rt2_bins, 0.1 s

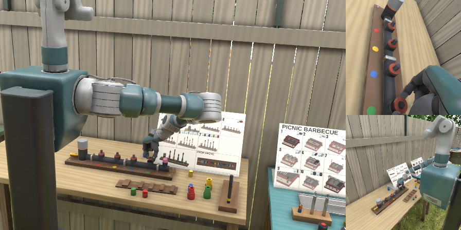R 526 -175 76, 1 1 -100, 47 88 1, 12, tips 15 29 124, 15 66 125, 7 45 63, -10 43 56, -22 42 51. Base. Camera -869 -568 745, 93 20 -30, 22 -97 5

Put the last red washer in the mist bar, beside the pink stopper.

0 128 128 126 128 128 128 255 128 128 128 128 128 128 128 128 128 128 128 128 128 128 128 128 128 128
